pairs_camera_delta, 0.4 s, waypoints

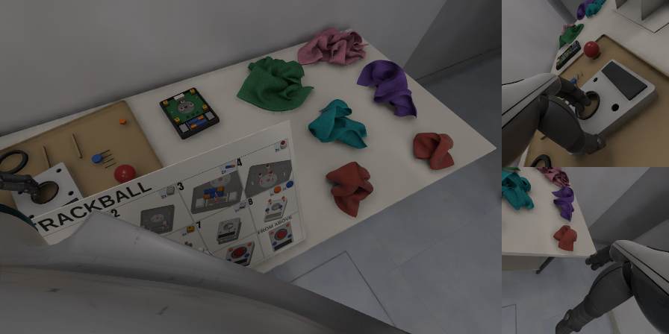R 499 98 381, 0 50 87, 34 -81 47, 96, tips 15 -12 123, 21 106 124, 4 106 125. L -549 83 561, 9 43 90, -75 63 -22, 52, tips 15 -13 124, 24 -81 125, 6 -80 125. Base. Head 20 60. Camera 569, 0 -50 -87

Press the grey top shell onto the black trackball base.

R: position x=+0 y=+0 z=+0 | L: position x=-1 y=+6 z=+11 rotation rx=+0.0 ry=-0.1 rz=+0.0 grip=+1 thumb thumb_x=+0 thumb_y=+1 thumb_z=+0 index index_x=+0 index_y=+0 index_z=+0 middle middle_x=+0 middle_y=-1 middle_z=+0 | base forward=+0 left=+0 turn_left=+0.0 | head pan=-0.1 tilt=+0.1
